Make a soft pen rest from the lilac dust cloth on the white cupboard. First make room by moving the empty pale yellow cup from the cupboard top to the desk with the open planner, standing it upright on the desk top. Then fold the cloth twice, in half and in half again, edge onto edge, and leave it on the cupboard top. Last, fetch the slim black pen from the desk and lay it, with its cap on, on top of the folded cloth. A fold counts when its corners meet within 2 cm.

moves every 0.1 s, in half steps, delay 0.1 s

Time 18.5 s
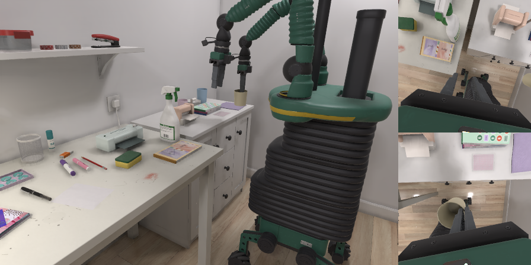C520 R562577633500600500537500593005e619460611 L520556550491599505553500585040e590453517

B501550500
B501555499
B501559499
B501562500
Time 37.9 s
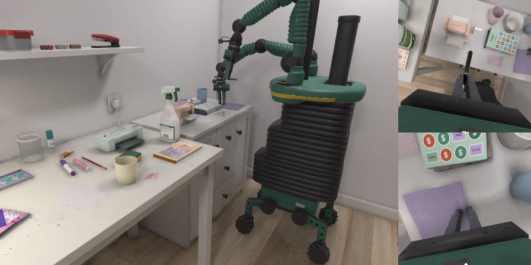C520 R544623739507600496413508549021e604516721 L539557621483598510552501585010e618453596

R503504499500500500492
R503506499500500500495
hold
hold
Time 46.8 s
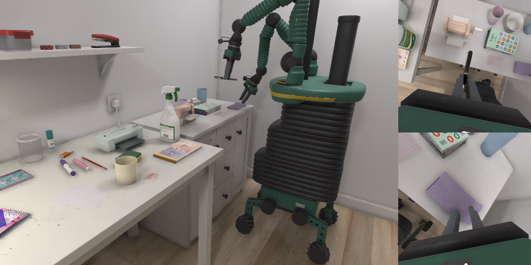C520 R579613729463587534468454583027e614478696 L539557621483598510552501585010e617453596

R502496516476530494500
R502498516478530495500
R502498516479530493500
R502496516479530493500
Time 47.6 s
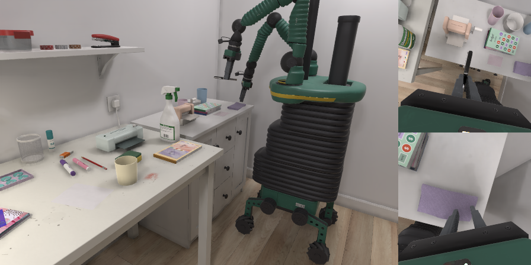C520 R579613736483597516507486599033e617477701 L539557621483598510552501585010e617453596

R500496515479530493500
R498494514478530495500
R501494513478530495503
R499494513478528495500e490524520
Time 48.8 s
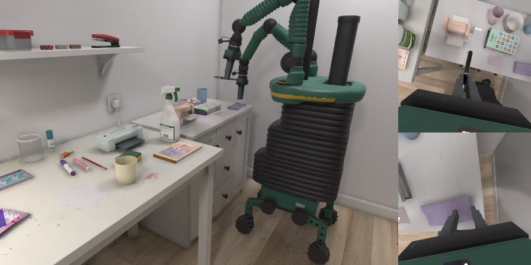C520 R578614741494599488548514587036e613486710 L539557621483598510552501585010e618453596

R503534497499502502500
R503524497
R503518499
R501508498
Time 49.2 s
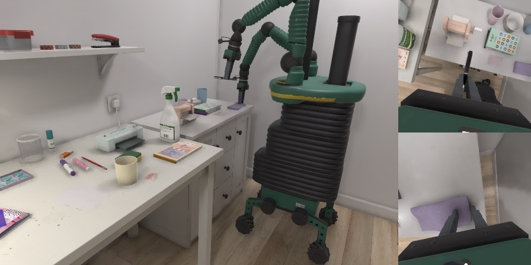C520 R579622741493599488549514586037e612490713 L539557621483598510552501585010e618453596

R501504498500500500464
hold
hold
R502504501
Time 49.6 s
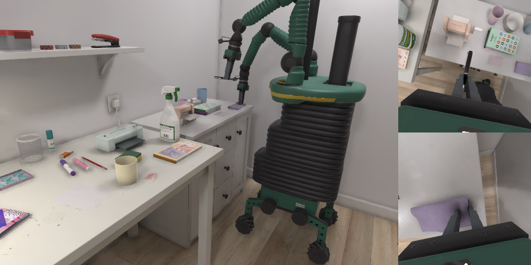C520 R579622741493599488549514586018e611491714 L539557621483598510552501585010e618453596

hold
hold
hold
hold
Re503502508
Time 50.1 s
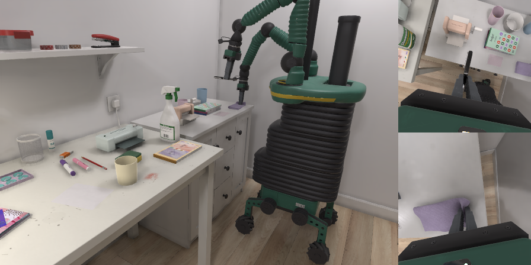C520 R579622741493599487549515586008e612491714 L539557621483598510552500585010e617453596

Re518500529
Re532498544
Re535502547
Re535504547
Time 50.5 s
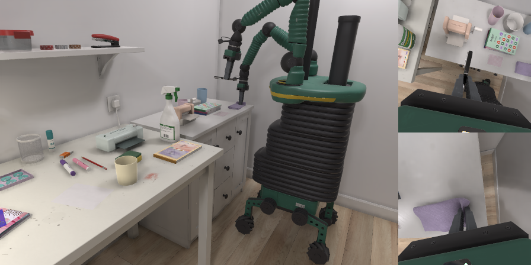C520 R579622741493599487549514586008e615490719 L539557620483598510552500585010e617453596

Re535508545
Re535512545
Re536514543
Re534518543
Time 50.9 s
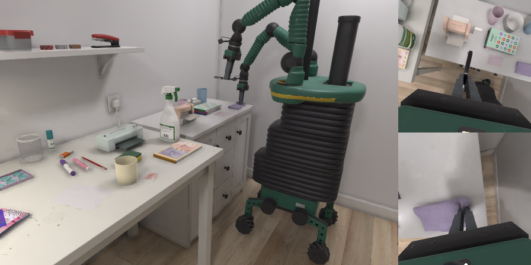C520 R579622741493599487549514586008e623491728 L539557621483598510552500585010e617453596

Re536520543
Re538524544
Re540530545
Re542536544
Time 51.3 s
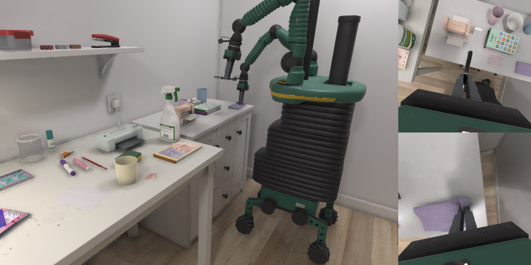C520 R579622741493599487549514586008e631494737 L539557621483598510552500585010e617453596

R501494498509500495500e518516518
R499478493518500488500
R494466484526498485500
R488460476531498483500
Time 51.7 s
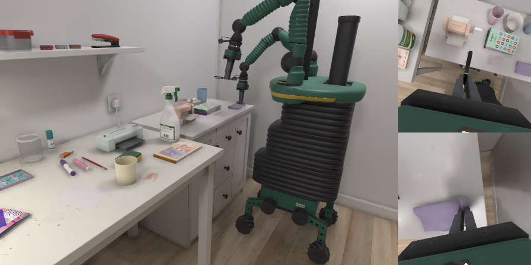C520 R579621740496600493549508587008e635496740 L539557621483598510552501585010e618453596

R483460467534500482500
R478464460532500481500
R474472454532500481500
R473478452531500483500
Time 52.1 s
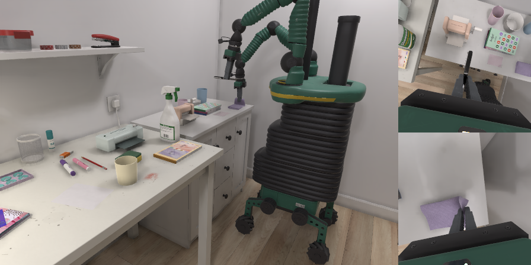C520 R575613734509599515548483586007e622488724 L539557621483598510552501585010e618453596

R471486449531500483500
R471492449531500483500
R473500450531500483500e436550430
R474508452531500483500e440564431
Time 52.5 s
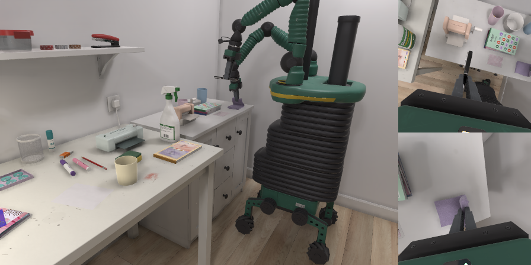C520 R569611723521591536545459579007e608491708 L539557621483598510552501585010e618453596

R478514458531500483500
R483516469531498483500
R488518478530498484500
R494522484528498484500
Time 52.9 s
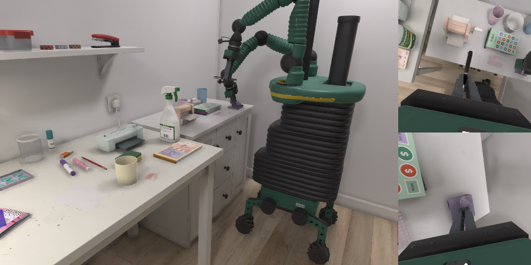C520 R564613714532578554538437568007e597506693 L539557621483598510552501585010e618453596

R498516490520498489500
R501506498510500496520
hold
hold
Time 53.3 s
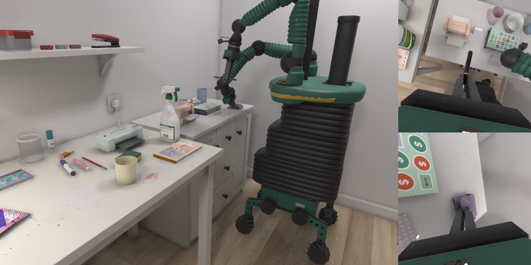C520 R563617712537566565532425557013e592518684 L539557621483598510552500585010e618453596

hold
hold
R498488490e500500504
R490470478e501496503
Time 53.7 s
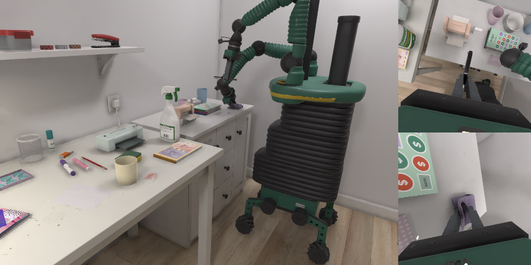C520 R563617712537566566533425557026e592518684 L539557621483598510552501585010e618453596

R490450478492500503500
R497436492483500510500
R511428511474500515500 L507502514
R525430523469502517507 L513512536
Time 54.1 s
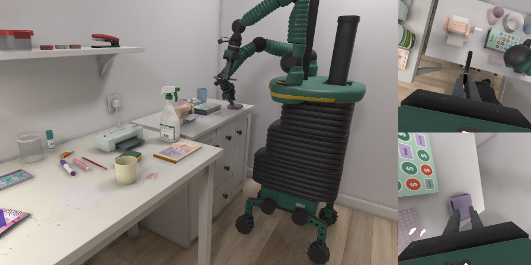C520 R561608709535571562535429562026e595510687 L539557621483598510552500585010e618453596

R545440536468504519500 L516524561
R568454546471508518506 L519534579
R584464553473510517500 L521538589502498501500
R591472553473510517506 L524540592
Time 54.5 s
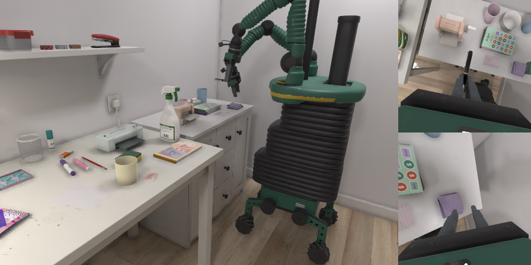C520 R569596716525586544544449574040e609486701 L541562632483598509552501586010e613453598

R592474554475510518500e607430549 L524540592
R593474552476512516506 L522540592
R592474554474512515500 L522540592
R591474553473510517506 L522542592502498501500
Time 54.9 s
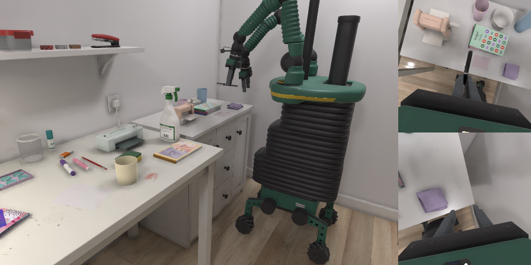C520 R588591727516595527555469578051e632470710 L545571651483598509551501586010e603455606

R591474553475510518500 L522542592
R589474552476510516503 L522540592
R577478545479510513500 L522540592
R560482534483508510500 L521540591
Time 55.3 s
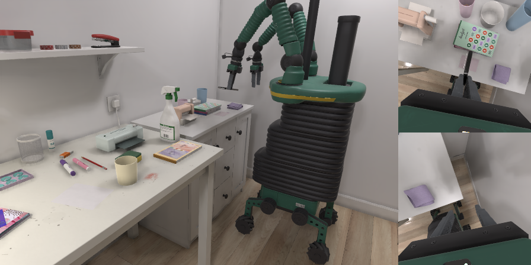C520 R606586739505600508563491577060e654462712 L549581671483598509550501586010e595460619

R535488519 L519540588502498501500
R515494506 L518540586
R503496499500500500500 L517534574
L512524555
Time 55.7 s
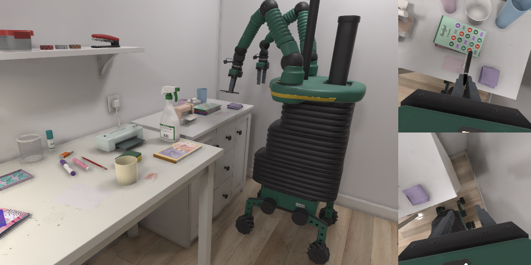C520 R615584744500600500565500576060e661460712 L554590690483598508549501587010e591468634

R502496496 L507512531
L502504510
L500498500
hold
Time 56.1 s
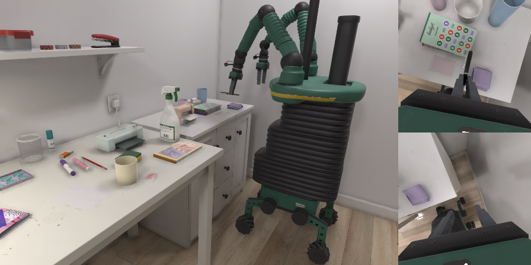C520 R615584744500600500565500576060e661460712 L555594698483598509549501587010e590473640

hold
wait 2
L500496496
hold
hold
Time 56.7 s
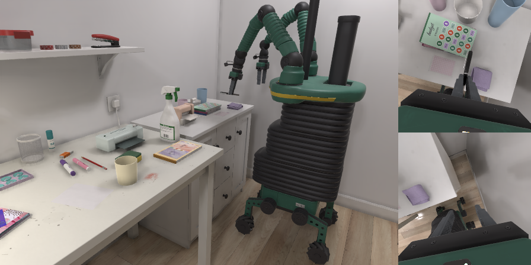C520 R615583744500600500565500576060e661460712 L555594698483598509549501587010e590473640

hold
L501498498
Le489502495
hold
L503500503e482506497
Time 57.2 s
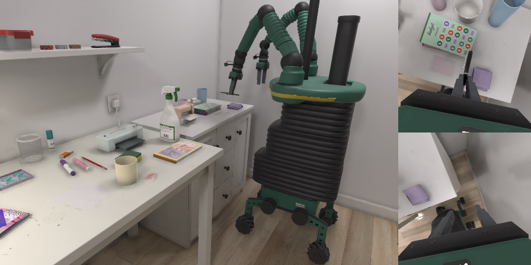C520 R615584744500600500565500576060e661460712 L555594698483598509549501587010e589473640

L512512518
L523526538
L534538558502500501500
L538548566e502552553
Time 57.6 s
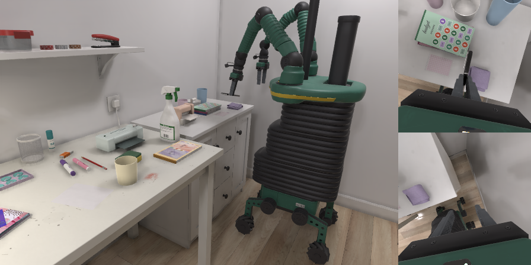C520 R615583744500600500565500576060e661460712 L557597702483598509549501587010e588476643

L535560556e486560548
L524564540e483560541
L511556520e486546529
L505542504e490532518
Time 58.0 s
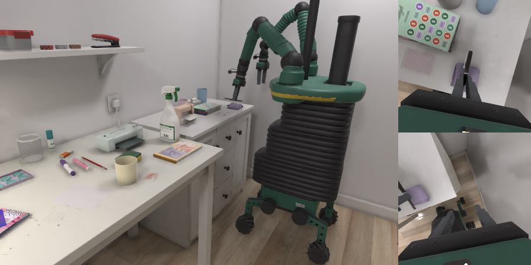C520 R615584744500600500565500576060e661460712 L564610715482598509549501587010e586488653

L502528496
L500520496
hold
hold
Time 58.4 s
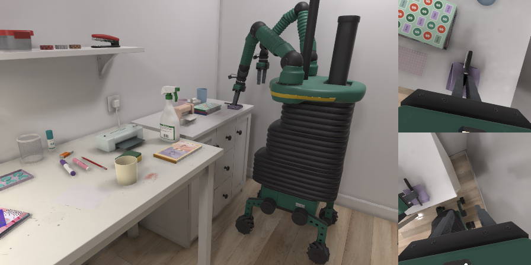C520 R615583744500600500565500576060e661460712 L564617715482598510549500587010e585493656

hold
hold
L501498498500500500516
hold
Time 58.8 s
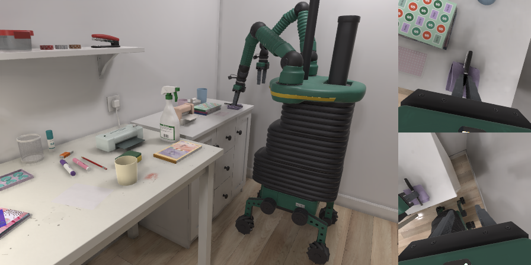C520 R615583744500600500565500576060e661460712 L564618715482598510549500587011e585493656

hold
hold
L502492496
L504478495
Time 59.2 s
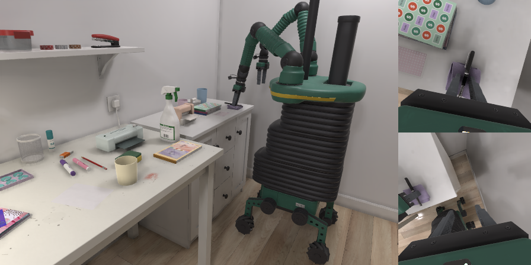C520 R615584744500600500565500576060e661460712 L564618715482598510549500587026e585493656

L507462494
L509448493
L508438486500500500505
L499432467
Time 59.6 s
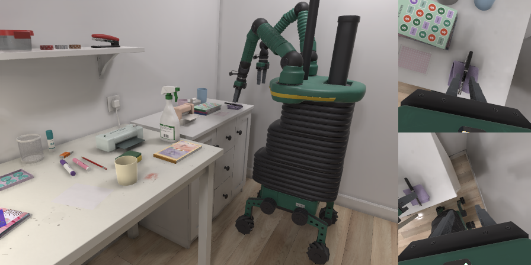C520 R615584744500600500565500576060e661460712 L566610715482598510549500587026e586488653

L487432449500500500510
L478438432
L473446424498500499507
L470452422
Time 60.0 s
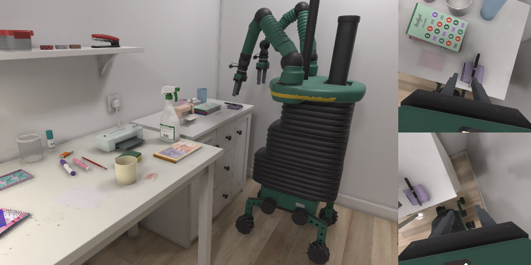C520 R615584744500600500565500576060e661460712 L563596703482598511549500587045e587476643

L470456427498500499504
L476466442
L486476462
L492488482
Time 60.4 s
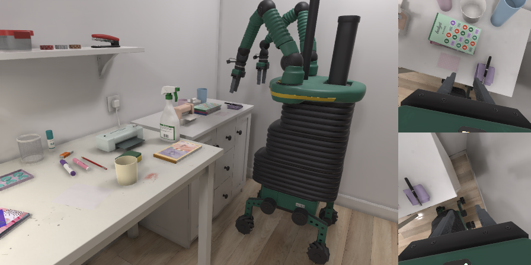C520 R615583744500600500565500576060e661460712 L557588690482598510550500587050e588468630

hold
L501498498
hold
hold
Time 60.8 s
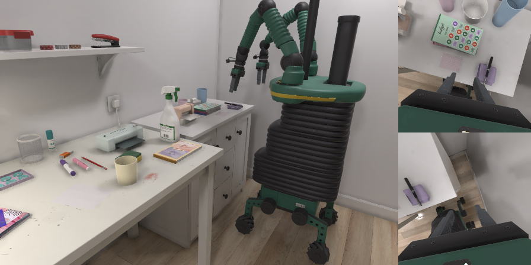C520 R615584744500600500565500576060e661460712 L557588689482598510550500587050e588467629

hold
hold
hold
hold
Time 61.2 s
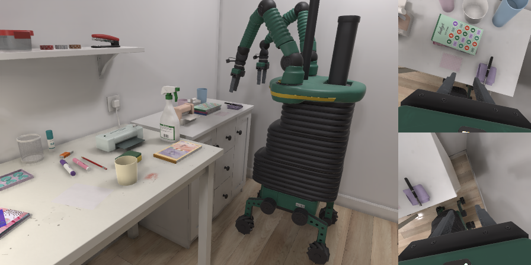C520 R615584744500600500565500576060e661460712 L557588689482598510550500587050e588467629

hold
hold
hold
hold
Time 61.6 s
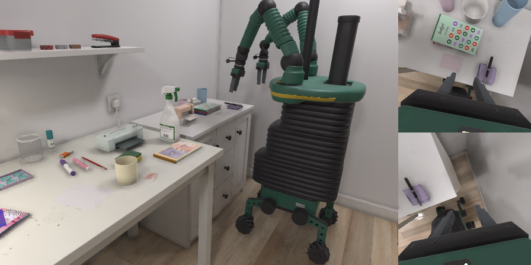C520 R615584744500600500565500576060e661460712 L557588689482598510550500587050e588467629

done
